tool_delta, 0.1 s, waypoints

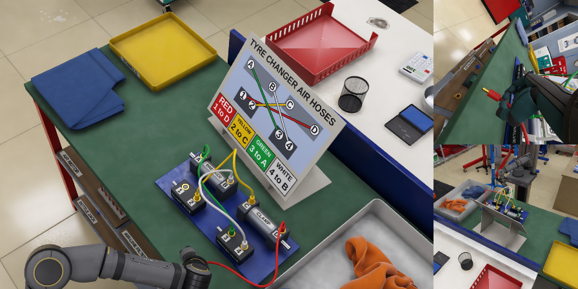R -7 1264 556, 27 96 11, -38 0 93, 0, tips 15 30 91, 16 44 92, 5 38 53. Base. Camera 1315, 3 80 61, 100 -4 0

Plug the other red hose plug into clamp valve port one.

R485551483498482493501t501507496i501493495m500500500 B499500500
